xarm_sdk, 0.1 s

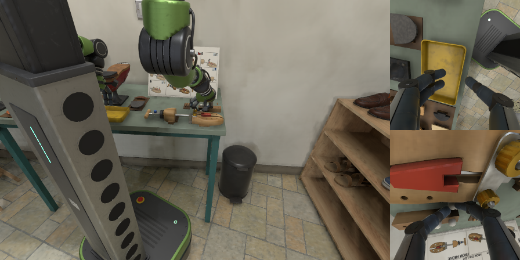R 452 -99 825, 31 39 -86, -60 79 14, 22, tips 0 -17 146, 12 8 143, -12 37 146. L 147 220 882, 15 8 -98, -85 -50 -17, 36, tips 0 27 145, 12 -25 146, -12 -26 146. Base. Camera -292 -503 1265, 72 42 -56, 52 -86 2
right.set_servo_cartesian([451.9, -99.3, 825.3, 171.0, 28.9, -146.9])
right.set_gripper_position(146)
right.move_thumb(0.0, -16.6, 146.0)
right.move_index(11.5, 7.6, 143.0)
right.move_middle(-11.5, 36.7, 146.3)
left.set_servo_cartesian([147.5, 220.3, 881.6, -170.0, -0.3, -59.2])
left.set_gripper_position(241)
left.move_thumb(0.0, 27.0, 145.2)
left.move_index(11.5, -25.2, 146.2)
left.move_middle(-11.5, -26.3, 146.3)
base.move(0.0, 0.0, 0.0)

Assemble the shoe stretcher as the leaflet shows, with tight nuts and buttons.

right.set_servo_cartesian([451.8, -99.8, 831.0, 171.0, 28.9, -146.9])
right.set_gripper_position(44)
right.move_thumb(0.0, -12.4, 145.3)
right.move_index(11.5, 3.1, 141.1)
right.move_middle(-11.5, 36.5, 146.5)
left.set_servo_cartesian([147.3, 220.3, 881.6, -170.0, -0.3, -59.2])
left.move_thumb(0.0, 27.1, 145.2)
left.move_index(11.5, -25.5, 146.3)
left.move_middle(-11.5, -26.4, 146.2)
base.move(0.1, 0.0, 0.0)
